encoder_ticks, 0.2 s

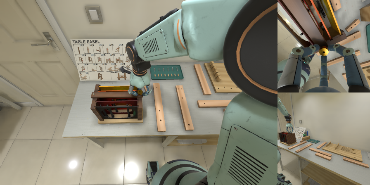R joints -31 16 111 -4 48 89, 376 224 233, 0 0 -100, 57 -83 0, 29, tips 0 -22 147, 19 11 147, -20 12 147. Torso joints 302. Base. Camera 40 213 742, 54 3 -84, 5 -100 0
1697,2226,3313,1999,2595,3063,29,0,-22,147,19,11,147,-20,12,147,302,0,0,2048

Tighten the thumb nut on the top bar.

1697,2226,3313,1999,2595,3063,30,0,-23,147,20,11,147,-20,11,146,302,0,0,2048
